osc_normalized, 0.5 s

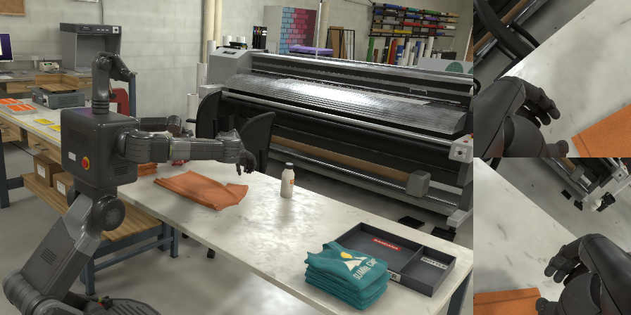R 671 -157 82, 5 1 -100, 100 0 5, 28, tips 15 25 125, 21 68 125, 4 68 125, -12 68 122, -27 71 109. L 608 147 81, 0 0 -100, -100 0 0, 28, tips 15 -25 125, 21 -68 125, 4 -69 125, -12 -69 122, -28 -71 109. Base. Camera -809 -1375 778, 72 62 -31, 66 -75 6

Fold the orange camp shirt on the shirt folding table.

[0.005, -0.021, -0.152, -0.012, 0.053, 0.001, 0.27, 0.001, -0.015, -0.001, 0.000, 0.025, 0.000, 0.000, 0.025, 0.000, 0.000, 0.025, 0.000, 0.003, 0.024, 0.002, -0.045, -0.012, -0.137, 0.000, 0.000, 0.000, 0.28, 0.000, 0.019, 0.000, 0.000, -0.015, 0.000, 0.000, -0.016, 0.001, 0.000, -0.018, 0.000, 0.000, -0.018, 0.000, 0.000, 0.000, 0.000]
